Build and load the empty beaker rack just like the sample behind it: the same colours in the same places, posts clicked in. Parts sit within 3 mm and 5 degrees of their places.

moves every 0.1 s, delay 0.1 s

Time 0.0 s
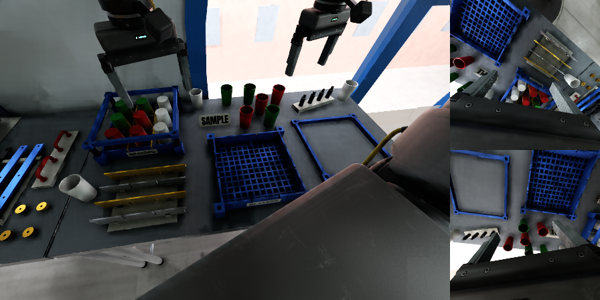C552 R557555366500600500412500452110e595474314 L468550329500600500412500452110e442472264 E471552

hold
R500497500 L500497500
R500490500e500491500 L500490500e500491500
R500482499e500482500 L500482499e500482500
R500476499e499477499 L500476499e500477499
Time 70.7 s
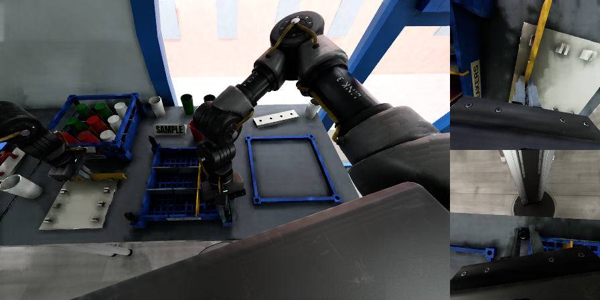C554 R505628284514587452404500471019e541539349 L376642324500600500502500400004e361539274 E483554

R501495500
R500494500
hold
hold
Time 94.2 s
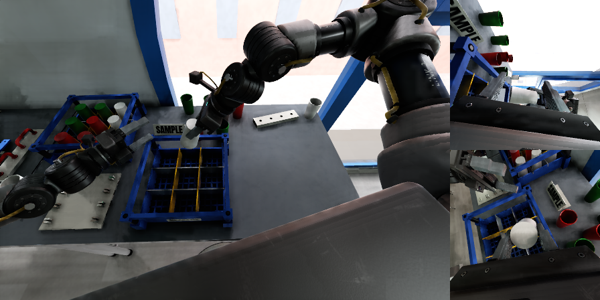C554 R479594340441580509518502598048e578526348 L444595346565509576529405487076e353573253 E483554

R523532503498503481500 L510521560506498537500e529481558
R512539501499502491500 L510521559506498536500e533480555
R504539500 L509520560507498536500e540481555
R501531500500500499500 L508520559507498536500
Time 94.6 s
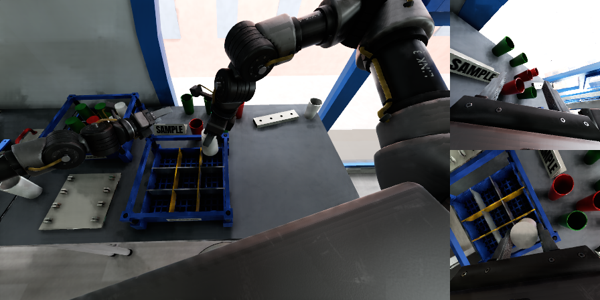C554 R489607341466594508523500597048e569523349 L449604371551533579573435479076e366565277 E483554

R500519499 L508518556506498535500
L507517551506498532500
R500501499 L506519544505498526500
L505522536503499518500
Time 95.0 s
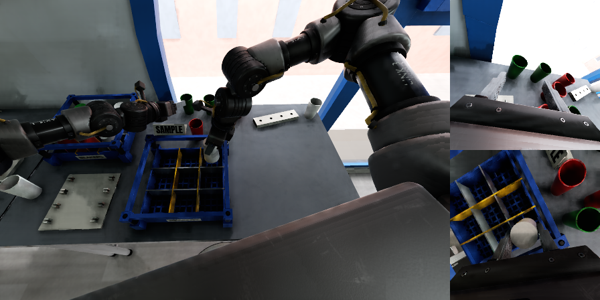C554 R489617341467594508523500597048e567530350 L452612395530545584595482476076e385559297 E483554

L505523527502499510500
L504522518501499504500
L502517509
hold
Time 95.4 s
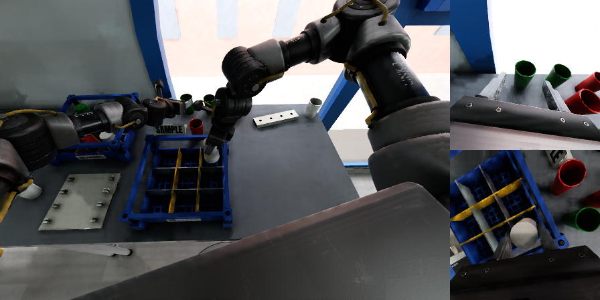C554 R489617341467594508523500597048e567530350 L454621408520547586597500477076e400563304 E483554

L501501500
hold
hold
hold
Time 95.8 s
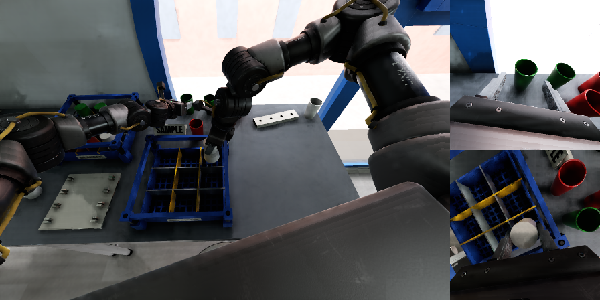C554 R489616341467594508523500597048e567530350 L454623409520547586597500477076e402565305 E483554

hold
hold
R499510501499499500500 L502505509
R499521502 L504510519
R500525502499500501500 L507514526
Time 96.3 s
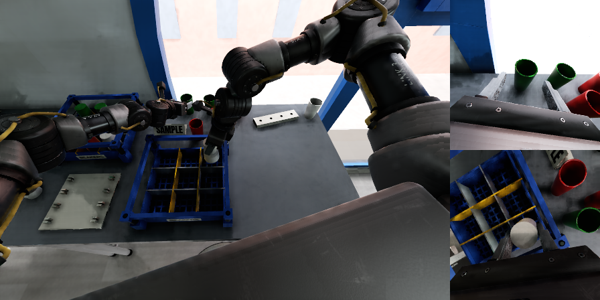C554 R489618341467594507522500598048e567531351 L455623411520547586597500477076e403565306 E483554

R500523501 L507515528
R500517500 L507513523
R500511498 L505510516500500500460
R499505499 L502505509500500500460
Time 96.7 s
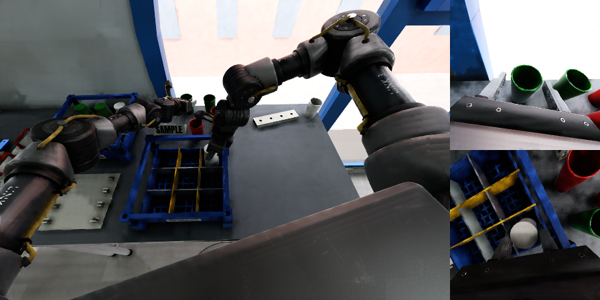C554 R488628341466594506522501598048e567539351 L457630421520547586597500477076e419572308 E483554

L501503505501500500460
L500501502501499500460
L500501501500499500490
L500501500499500500490
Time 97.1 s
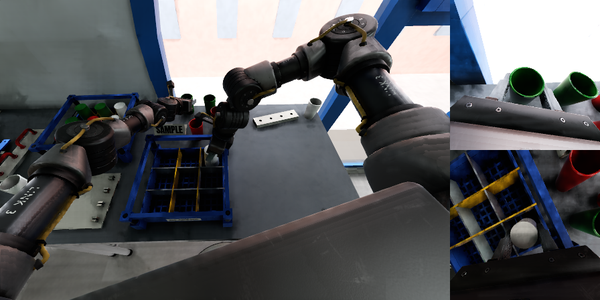C554 R488629342466594507522501598048e567540352 L458631424520546586597500477055e425574309 E483554

L500501500500500500490
hold
hold
hold
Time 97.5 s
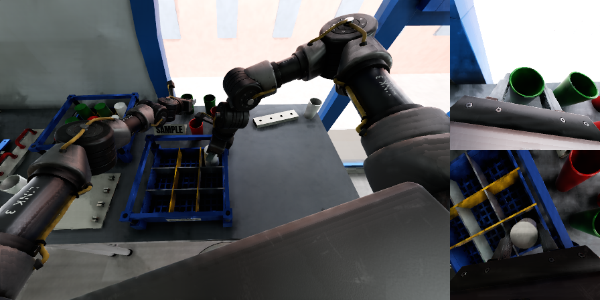C554 R488629342466594507522501598048e567540352 L458631424520546586597500477055e425574309 E483554

R500502499500500500514 L500488500
R500502499500500500512 L500474500
L499460498499500498500
R499497499 L499457491499500494500
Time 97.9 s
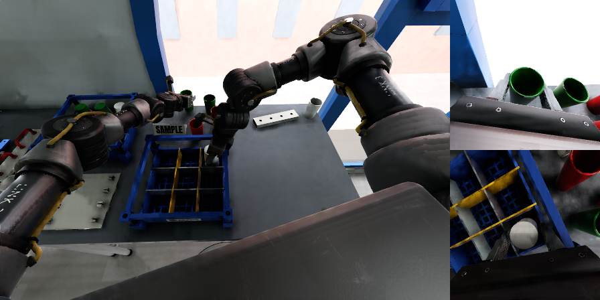C554 R488629341466594507522501598062e567540351 L458624424520547586597500478055e422570309 E483554

R499486499 L497462479498500485500e454476492
R498474499500500501506 L494472466497499477500
R493463498501499506500 L490478453496499469500
R486456497502498514500e524483496 L487479445495499464500
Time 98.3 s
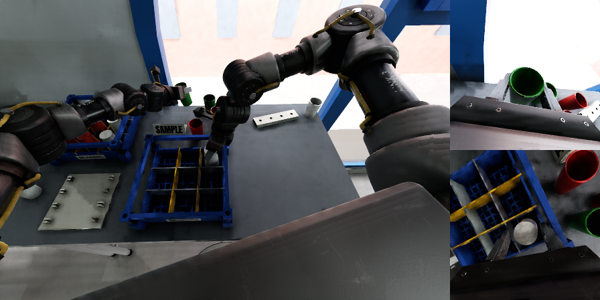C554 R488622341464593507522501598060e567536351 L456609413530543585595475480055e404561306 E483554

R479453495503497524500e536498495 L487479443495499462500
R474452495504496531500e545516495 L488478444495498461500
R472452495505495535500e546532494 L488479445495498461500
R470450495505495537500e540542493 L487479447495499461500e476517471
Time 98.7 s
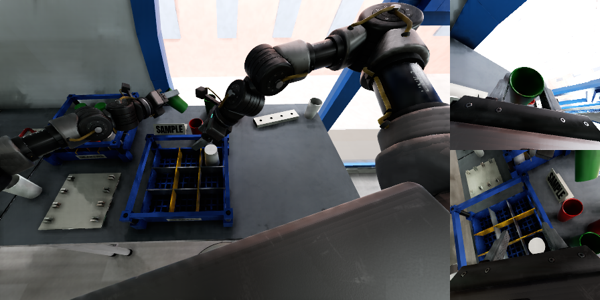C554 R478601340433574509516503599068e581535349 L451600390547528583567427487055e377568289 E483554

R470449494505495537500e531549492 L487480446495499461500e469527449
R471449494505496537500e520553492 L486480444495499461500e474534445
R474456494505496534500e507552493 L484481445495498462500e479530446
R477465496504497528500e496545495 L484479449496498462500e484522452
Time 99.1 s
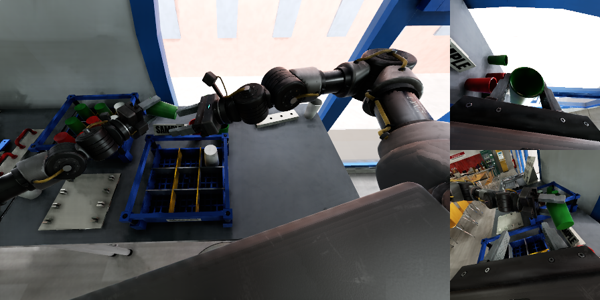C554 R466580337405530507508502600068e594553346 L445592366555506583519402495055e363579267 E483554

R478480499502498518500e487536498 L485482452496498464500
R480494501501500509500e482525500 L486484456497498468500
R486500500500500505500e487512501 L488487466497499475500
R495501499500500502500e494505500 L492491477498499483500
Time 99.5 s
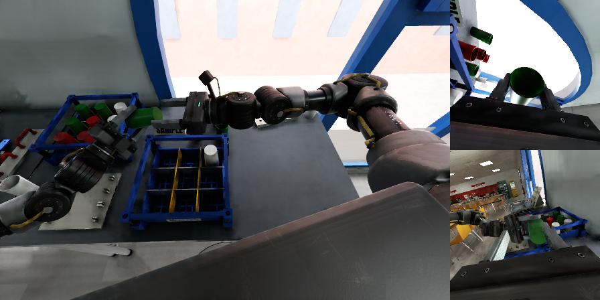C554 R457573336400508505505500600068e589567346 L439585347550486585470405501055e357587248 E483554

R500501500e499502500 L497495489499499491500
L500498496
L500500500
hold
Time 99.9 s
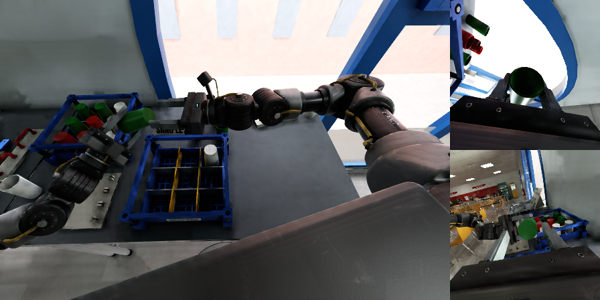C554 R456573336400507505505500600068e588568346 L437583342547481586460408502055e356589243 E483554

hold
hold
R493504502500500501500
R485508504
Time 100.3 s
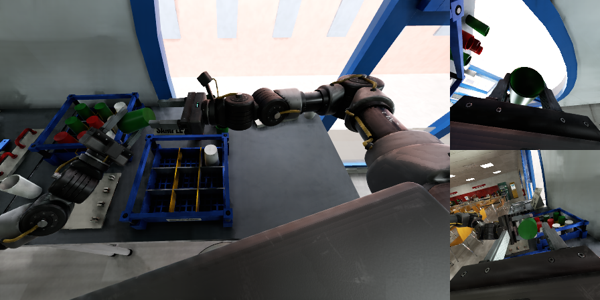C554 R456573336400507505505500600068e588568346 L437583342547481586460408502055e357589243 E483554

R479511504
R477512503
R480510501
R485507500500500500460
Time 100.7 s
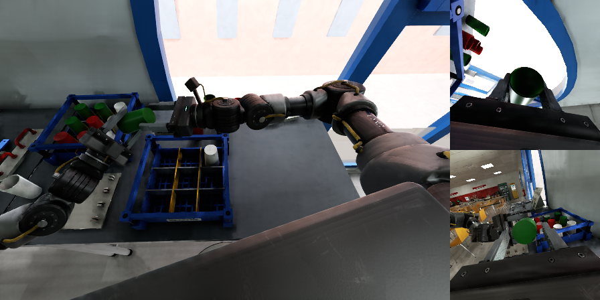C554 R447578338400506505505500600068e580573346 L437583342547481586460409502055e357589243 E483554

R491503500500500500460
R496502500500500500460
R499501500500501500460
R500500500500501500460
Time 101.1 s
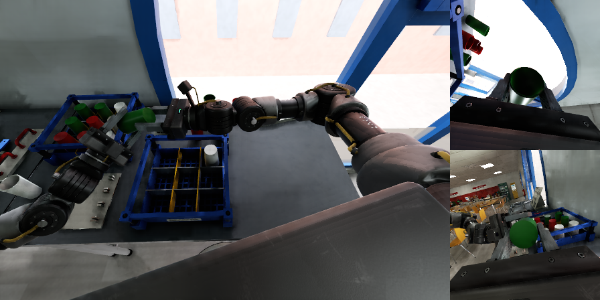C554 R444580338400506505505500600049e575575347 L437583342547481586460408502055e357589243 E483554

R500500500500500500490
R500500500500500500490
R500500500500500500490
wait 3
L500499500501500499521
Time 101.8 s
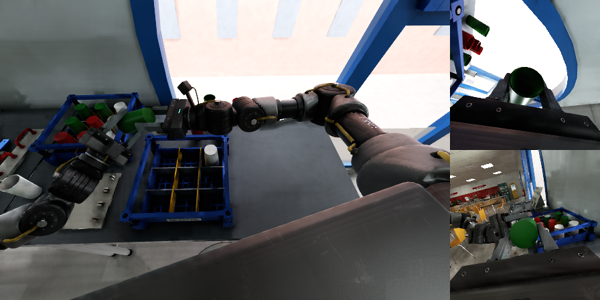C554 R444580338400506505505500600048e575575347 L437583342547481586460408502055e357589243 E483554

hold
L500500500500500500500
hold
hold
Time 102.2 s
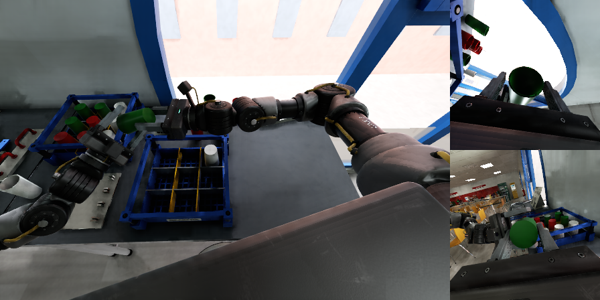C554 R444580338400506505505500600048e575575347 L437583342547481586460409502076e357589243 E483554

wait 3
L500500493
L500500481
R506498500500500499500 L497500470501501501500
R516495499500501497500 L494500463501502502500
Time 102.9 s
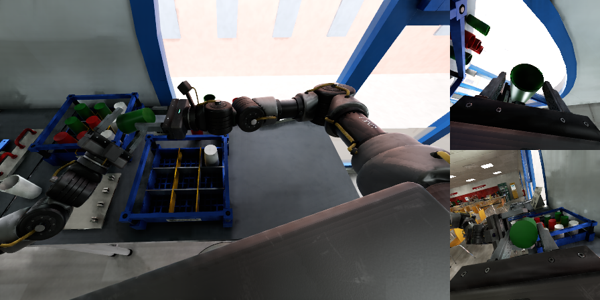C554 R444580338400506505505500600048e575575346 L437583339547481586460409502076e356589240 E483554

R521498499499501491500 L485503465502503508500
R521505500498502483500e512456508 L471508474505506516500
R518514502497503475500 L457514482507510523500
R515522503496504469500 L445518486508512528500
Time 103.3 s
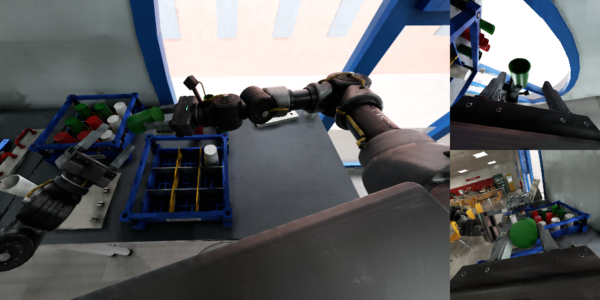C554 R451580338402519507507501600048e581565348 L430584325554484583471404500076e349580225 E483554

R515525504495504465500 L440518487509512530500
R518525505495505463500 L441517488509512530500
R520523505495505463500 L443517488509513530500
R521521504495505464500e449443491 L441518488508513531500
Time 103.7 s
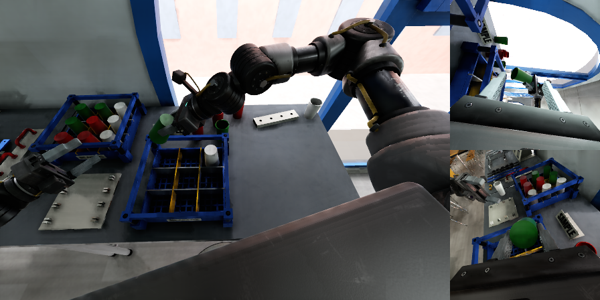C554 R458590339422562509514503599048e572538351 L407592320570501571512401489076e345563212 E483554

R519521503496505468500 L441518489508512530500
R515523502497504473500 L439518489509512531500
R509530500498502482500 L440518489509512531500
R504539500499501491500 L440518489508512531500e498488517
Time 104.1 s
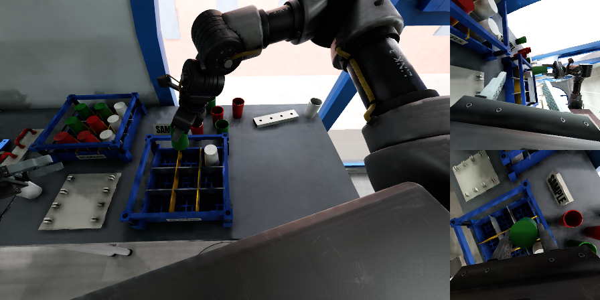C554 R466599341459591508522501598048e553521348 L381600314576526559550419471076e345556210 E483554

R502540500 L439518489508512531500e498487524
R501532500 L438517490508512531500e498485530
R501519500500500500500 L438517488508513531500
R500508499 L436516487508513531500
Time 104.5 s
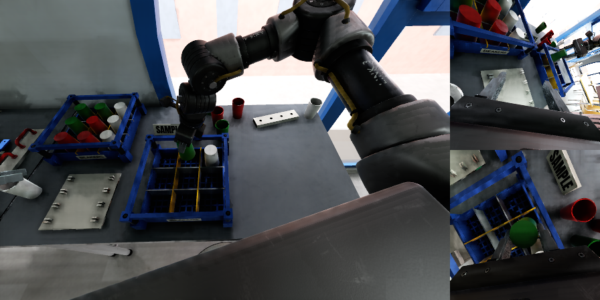C554 R467614341467594508522500597048e547529349 L354607309569551552573451452076e344551218 E483554

L439516488508512530500
L447517491507511527500
L461518496505508521500
L480519502502504513500
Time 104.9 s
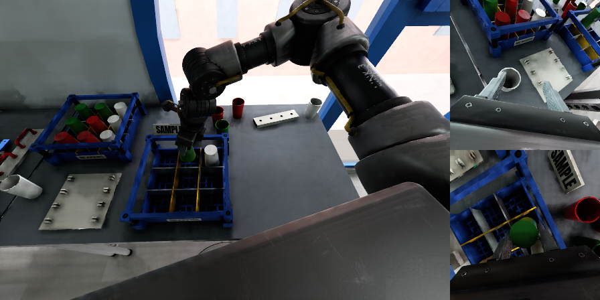C554 R467617341467594508522500597048e546530349 L329614304553569549575490435076e344546231 E483554

L493516503500502507500
L498508502
hold
hold
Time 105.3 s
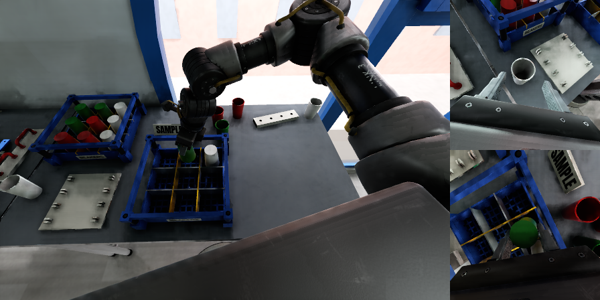C554 R467617341467594508522500597048e546530349 L324620304546574549573500431076e345547234 E483554

hold
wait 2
R500500501 L500500500
hold
hold
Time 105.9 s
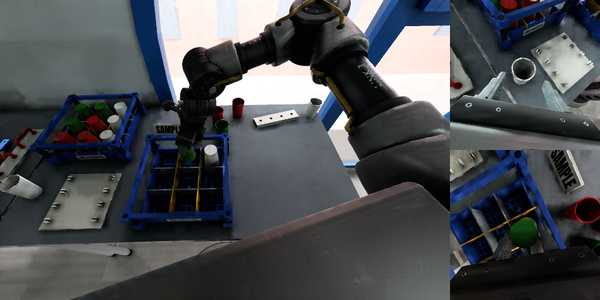C554 R467617341467594508522500597048e546530349 L324620304546574549573500432076e345547234 E483554

hold
R502510500 L503507507
R503521499 L507514514
R502526500 L511520518
R500524500 L513522517
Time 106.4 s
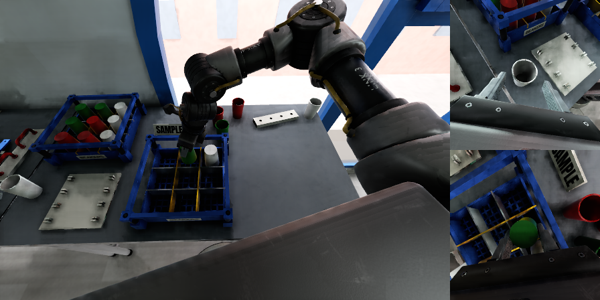C554 R468621341467594508523500597048e546534350 L325623308546574549573500431076e345549236 E483554

R500518500 L512519513
R501511499 L510514508500500500460
R501505499 L507508505501500500460
L503504503501500500460
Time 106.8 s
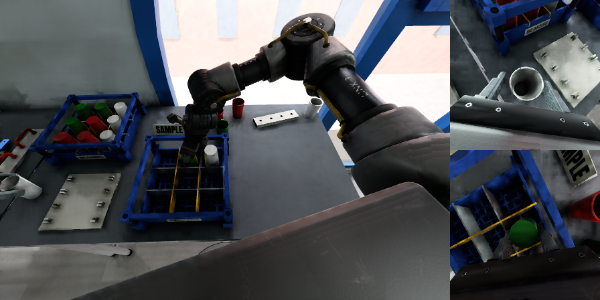C554 R468629341467594508522500597048e546540350 L330631313546574548573500431076e346554238 E483554

R500500500
L500500500500500500460
L500500500500500500490
L500500500500500500490
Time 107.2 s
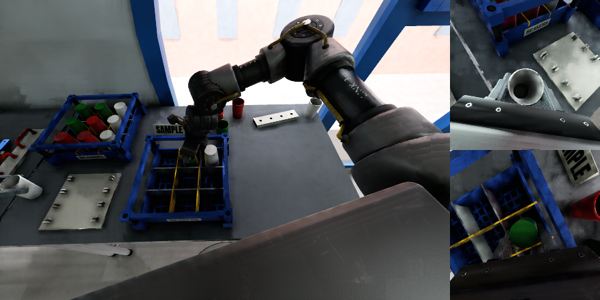C554 R468630341467594508522500597048e546540350 L331632314546574549573500431057e346555239 E483554

L500500500500500500490
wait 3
R500500500500500500514 L500487500
R500500500500500500511 L500473501
L503462501499499499500
R501498500 L509457501498499496500
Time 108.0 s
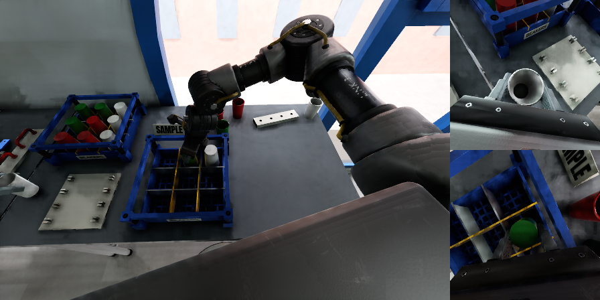C554 R468630341467594508522500597054e546540350 L331627314546574549573500431057e346552237 E483554

R501488500 L523462504495498489500
R501475500500500501509 L539472507492496481500
R499464500501499507500 L554478512489494475500
R497457498502498514500e532482502 L564481514488493470500
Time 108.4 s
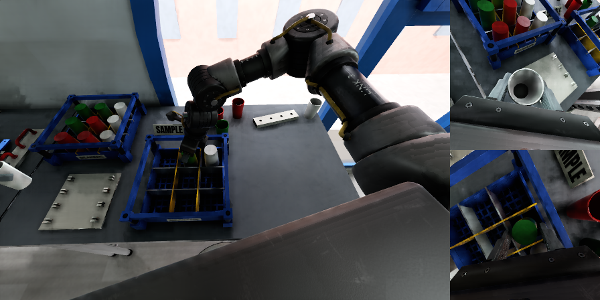C554 R468624341466594508522500597059e547537350 L340612316555570546575484435057e345546236 E483554

R494452497503496524500e549494503 L569481516487493468500
R493451496504495532500 L568482515487493468500
R493451496504495536500 L567482515487493468500
R493450496504495537500 L565481514487492468500
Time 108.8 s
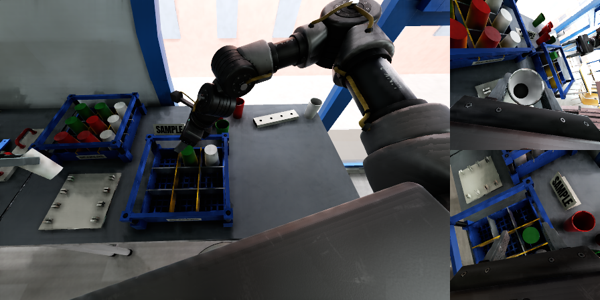C554 R465604340438578509517502599068e566535351 L367604322577549542564442450057e345553236 E483554

R493449496505495537500 L563482514487492467500
R494449496505496536500 L561483515488492467500
R494455497504496533500e528550487 L563481516488492467500
R492465498504496527500e512542490 L564480518487491467500
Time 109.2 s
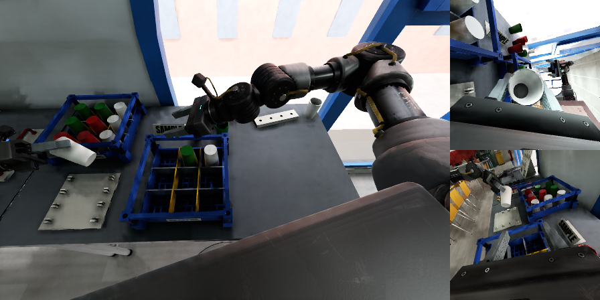C554 R462583338407536508509502600068e589554348 L394596329588519544534411470057e347569231 E483554

R487481500503498518500e497531496 L563480518487491467500
R483496500501499510500e487522500 L561481517487492467500
R487501500500500505500 L554482516488492470500
L549483515489493472500
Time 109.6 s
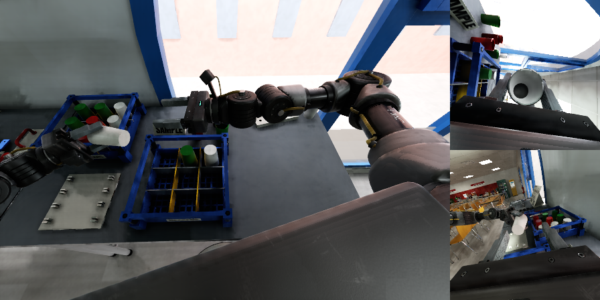C554 R457574337401509505505500600068e589566346 L421588336584488553492401491057e355591232 E483554

L537487510492495479500
L527491507494496485500
L513496504
L504499501499499497500
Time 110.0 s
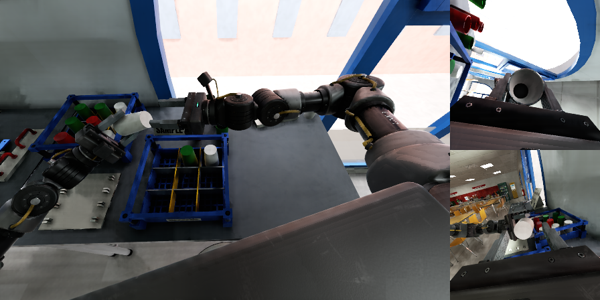C554 R456574337400507506506500600068e588568346 L438582341573471562462408502057e366606236 E483554

hold
hold
hold
L500500500
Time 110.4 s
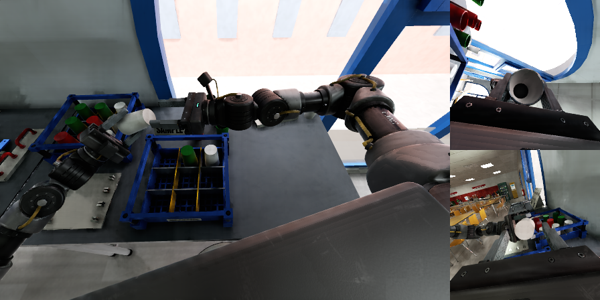C554 R456574337400507506506500600068e588568346 L439582341571470563459409502057e368608236 E483554

hold
R496501499
R489504497500501499500
R483507497
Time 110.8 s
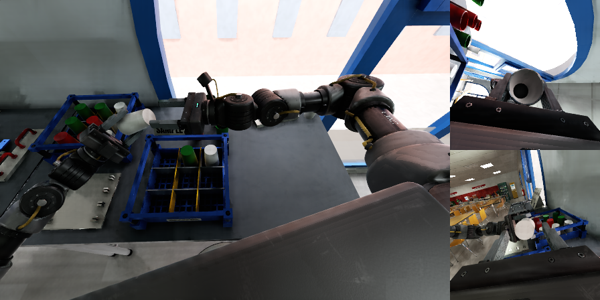C554 R456574337400507506506500600068e587569346 L439582341571470563459409502057e368608236 E483554

R478510499
R479510500
R484508501
R490504501500500500460
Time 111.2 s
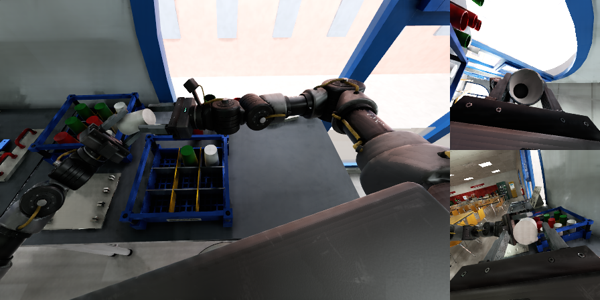C554 R447578336401508506506500600068e579572347 L439582341571470563459409502057e368608236 E483554

R495502500500500500460
R498501500500500500460
R499500500500500500460
R500500500500500500460
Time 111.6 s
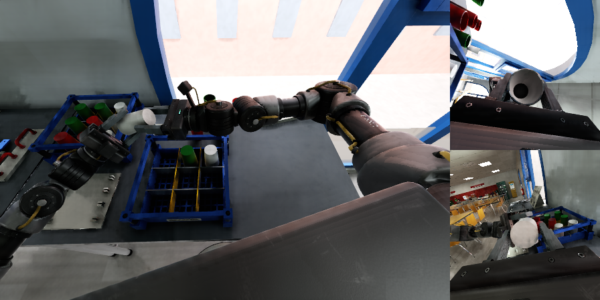C554 R444579337401508506506500600052e576573347 L439582341571470563459409502057e368608236 E483554

R500500499500500500490
R500500499500500500490
R500499499500500500490
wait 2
R500500500
